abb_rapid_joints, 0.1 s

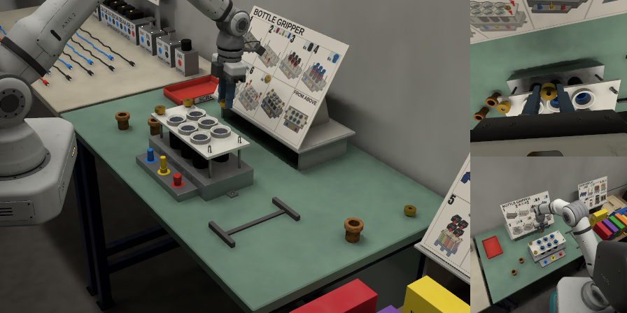R joints -34 46 85 2 54 9, 550 339 995, -9 -4 -99, 42 -91 -1, 28. Torso joints 613. Base. Camera 451 -1243 1731, 7 86 -50, 100 -8 1
MoveAbsJ [-34.1,46.2,85.2,1.6,54.3,8.5], vmax, fine, tool0;
g_MoveTo 28.4;
Set_torso [613.3];
Set_base [0.0,0.0,0.0];

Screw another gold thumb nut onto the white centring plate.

MoveAbsJ [-31.1,40.3,93.2,0.9,52.5,5.0], vmax, fine, tool0;
g_MoveTo 0.1;
Set_base [-0.3,0.0,0.0];
